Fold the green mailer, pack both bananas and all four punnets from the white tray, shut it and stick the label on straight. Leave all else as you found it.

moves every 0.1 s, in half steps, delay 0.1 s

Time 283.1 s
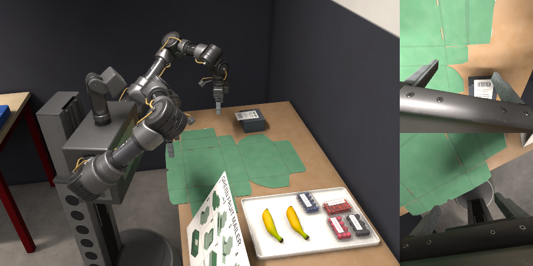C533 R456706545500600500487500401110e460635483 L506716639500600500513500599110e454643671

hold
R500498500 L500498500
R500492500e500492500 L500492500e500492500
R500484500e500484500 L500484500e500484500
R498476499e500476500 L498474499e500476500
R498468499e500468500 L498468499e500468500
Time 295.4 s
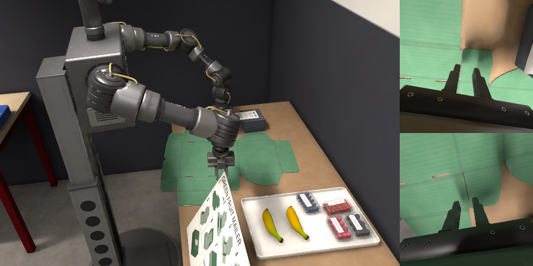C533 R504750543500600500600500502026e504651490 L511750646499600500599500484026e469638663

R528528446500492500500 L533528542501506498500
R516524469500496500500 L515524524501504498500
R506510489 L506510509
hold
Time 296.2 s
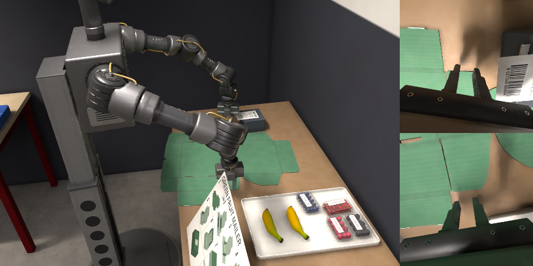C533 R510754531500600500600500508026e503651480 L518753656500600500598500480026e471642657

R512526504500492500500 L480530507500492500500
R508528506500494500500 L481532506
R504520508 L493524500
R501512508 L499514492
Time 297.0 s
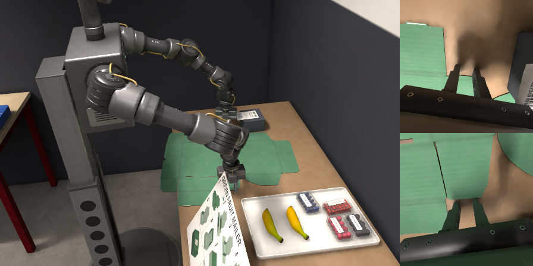C533 R512759533500600499599500512025e502654485 L515759655500600501599500483026e469647656

R500498533 L502496471
R500494530 L502494471
R498488529508496499500 L503490470
R500484527510496493500 L502490471490504493500
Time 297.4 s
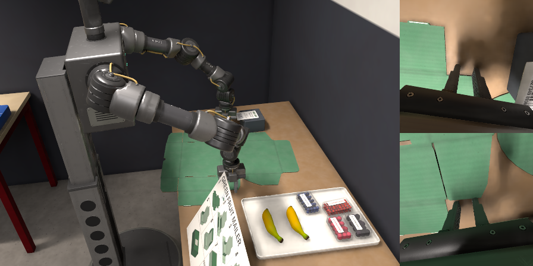C533 R512759533500600496599500511025e503653488 L515758655500600504599501485026e469645657

R498484529512498484500 L502490471489504484500
R497488530511504476500 L499494472488498476500
R497494530510512473500 L498498469488488473500
R495498526510522477500 L496502472488480479500
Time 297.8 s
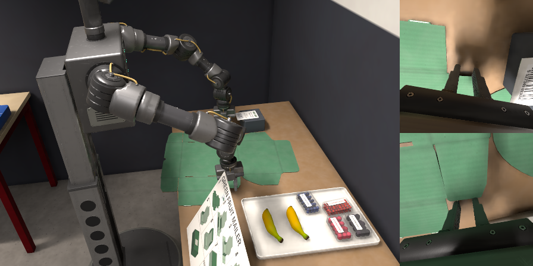C533 R512757534513599497599487507025e502654485 L515756655513599503599488489026e463643668

R495498524509526484500 L495502476491476486500
R496492519509526494500 L497496478492476494500
R496486519508524499500 L498492479491478498500
R496490519507516500500 L498494479492486501500
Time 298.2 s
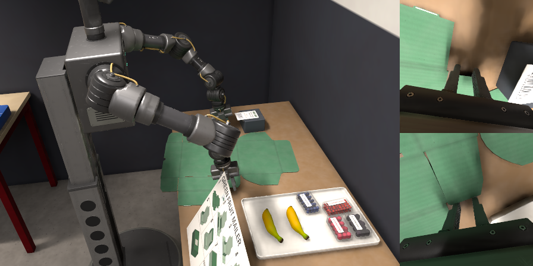C533 R512756534521598494597479489025e501656485 L514755655521598505597479507026e460644672

L498498479492494501500
hold
R498498519507502500500
hold
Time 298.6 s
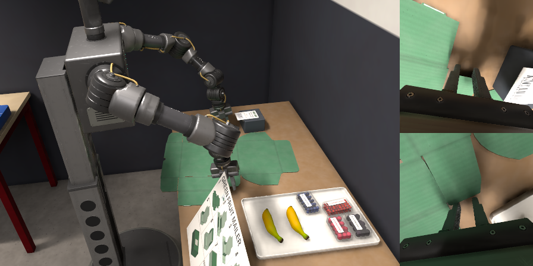C533 R512755534521598493597479485025e501656485 L514755655521598506597479512026e460644673

R497494520508502503500 L501498478492500504500
R499486522509502512500 L501490478492500511500
R499476522511502518500 L501482476491500518500
R500470523510502523500 L502474474492500524500
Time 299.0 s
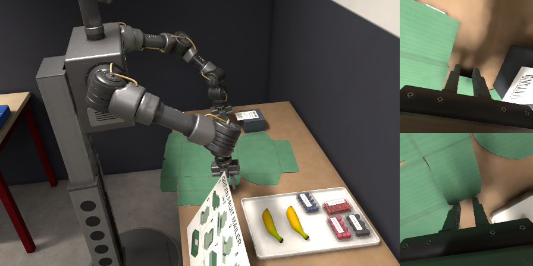C533 R511753534516599495597484484025e502655485 L514753655516599504598484512026e461643672

R502466527509498522500e514472505 L503468470493502522500
R503462532507494518500e515470514 L504464465494506518500
R506460539506492512500e513472522 L501464458495510514500
R505462546504488505500 L500464453495514506500
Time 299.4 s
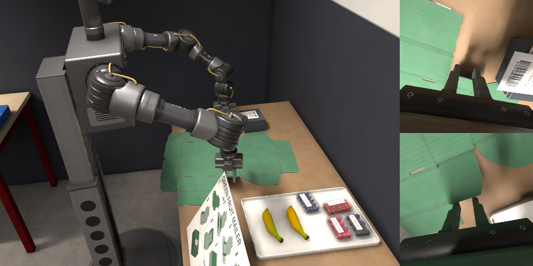C533 R511746538502600498599498487026e504650485 L514746650501600502600498509026e467639666

R505466554502486501500 L501468446497514500500
R501470558502486501500 L500472443500514500500
R500478563500490500500 L500480437500510500500
R500490563 L499490434
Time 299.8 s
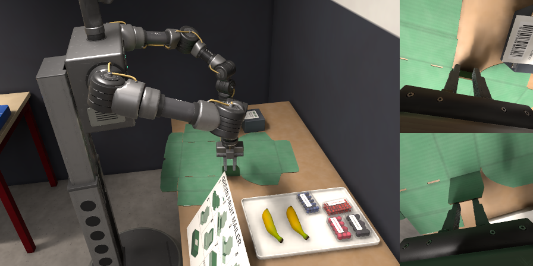C533 R512739551500600500600500497026e506645497 L514739637500600501600500498026e471634662

R501500566 L499500434
R502508564 L498512439
R502518561 L497520440
R502528557 L498528443
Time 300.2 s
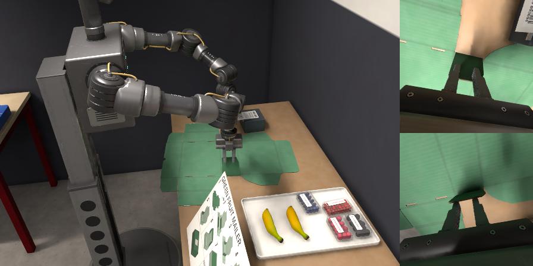C533 R512740563500600499600500498026e504645508 L514740625500600500600500498026e473635656

R502536551 L498534449
R500540543 L498540456
R500540533501500498500 L498540466
R501542526 L498542473500502500500
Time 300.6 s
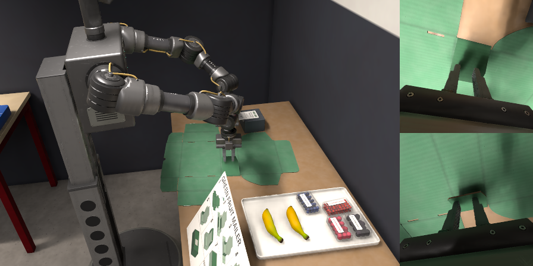C533 R512747573500600499600500497026e498649521 L514748616500600500600500498026e475641648

R500538517 L499538484
R500532510 L500532490
R501524506 L499524494
R500516503 L498516496
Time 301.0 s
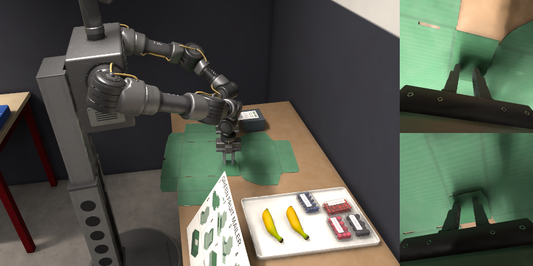C533 R513755576500600500600500498026e493654528 L514755612500600500600500498026e475647641

R502508501 L500508500
hold
R500508500
hold
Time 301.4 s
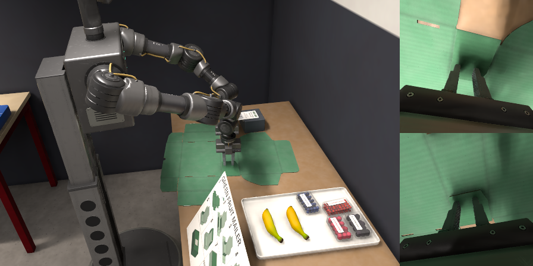C533 R513756577500600500600500498026e492655530 L513756612500600500600500498026e475648640

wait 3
R500504500 L500504500
R500486497 L500488503
R500466490 L501466508e506468522
R502444474e542464451 L502442524
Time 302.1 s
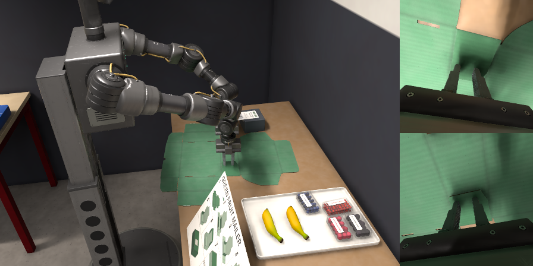C533 R512755576500600500600500498026e493654528 L513755612500600500600500497026e475648641

R498434459 L500432537
R499436442 L500436557
R498446429 L502448571
R500462420 L503466580
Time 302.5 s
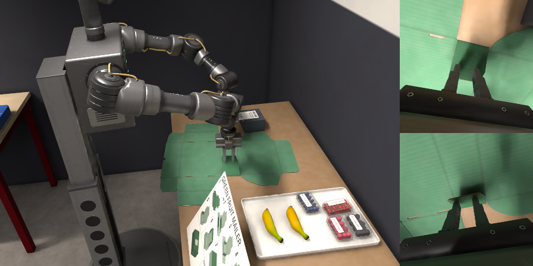C533 R512741567501600500600499497026e503646511 L514741622500600501600500498026e474636655

R495478414 L499478584
R481490406e517484408 L486490592
R466496399e513476402 L473496600
R450502400e505488404 L459502602
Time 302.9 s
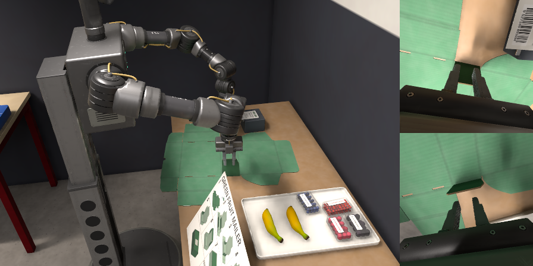C533 R511737551501600500600499498026e507644496 L513737637500600500600500498026e470633664

R439508404500498503500e495504406 L448506599
R430512413499494502500e488514416 L436510592500504500500
R426514419500490500500e484516425 L429512584500510500500
R417518428500488500500e481520436 L421516578500512500500
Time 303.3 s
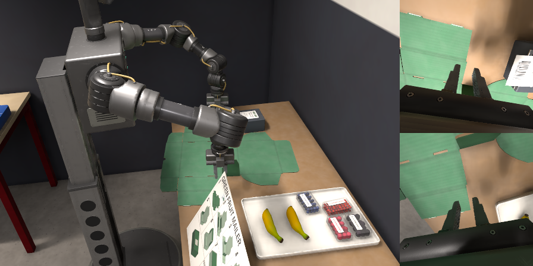C533 R497739529500600500600500500026e505644473 L501738660500600500600500495026e456631682

R412520431499486502500e478524443 L418520573500514500500
R412528437499486502500e474532451 L417528568499514502500
R420538443500488500500 L423538560500512500500
R443554460500492500500e462552461 L445556544500508500500e466524519
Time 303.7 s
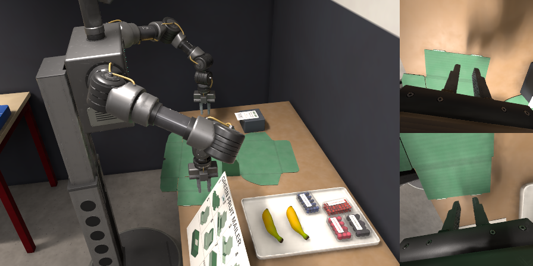C533 R482742516500600500600500509026e502648464 L486742673500600500599500487026e445631691

R468564479 L469564524e490534497
R489546492 L488546509
R498518496
hold
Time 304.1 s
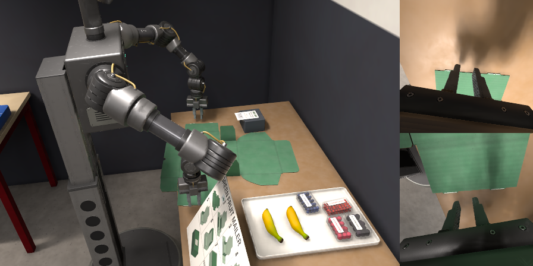C533 R474754511500600500599500512026e495658459 L478754679499600500599501483026e441636693

hold
hold
hold
R502514501 L502514501
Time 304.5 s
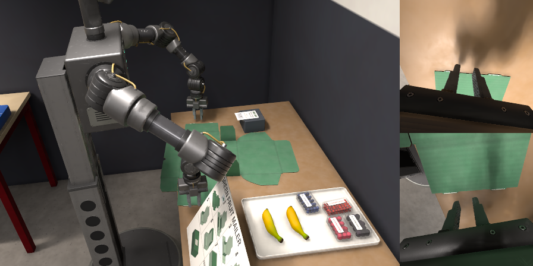C533 R473754511500600500599500512026e495658459 L478754679500600500599500483026e441636693

R500526503 L502526501
R500528503 L498528499
R499522504 L497522498
R498514509 L498512493
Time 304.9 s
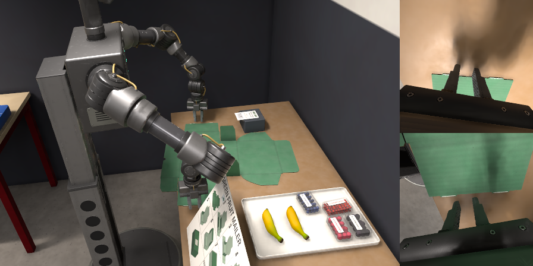C533 R474758511500600500599500512026e493661459 L478758679500600500599500483026e441640691

R499504514 L498504486
R501502526 L501502476
R501502528 L500502473
R501500528 L500500473
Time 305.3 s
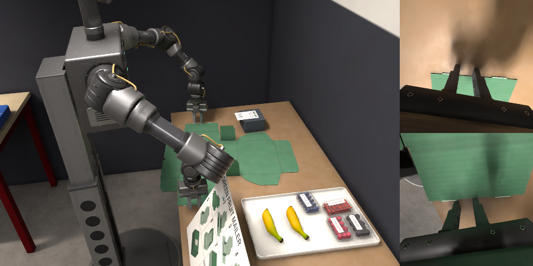C533 R473759513500600498599500512025e494661463 L477759678500600502599500484026e442641691

R501498528 L502496471
R501494528 L503492472
R502490527 L503490472491504498500
R502486527510498493500 L502490474490506493500
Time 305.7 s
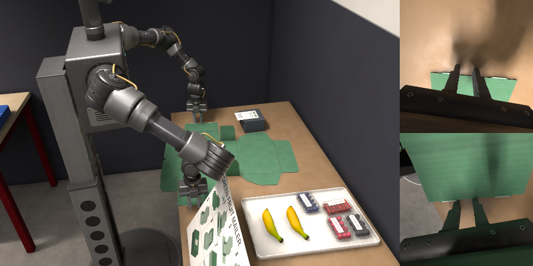C533 R473759513500600496599500511025e494662464 L477758678500600504599501485026e442640691

R501484526511498486500 L502490474489504484500
R500488527511504476500 L500496473488496476500
R500494527510514470500 L498502473486488472500
R496496525510522477500 L496502475487480478500
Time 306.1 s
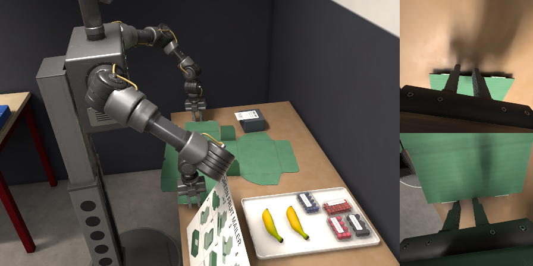C533 R474757513512599497599488508025e493664466 L477756677513599503599488489026e433639697

R495494524509528484500 L495500476491474486500e473504512
R496490522509530492500e502510527 L495496476492472494500e489500504
R496488522510528497500e511496528 L495492476490474500500e496498502
R498488523508520499500 L496496475489484502500
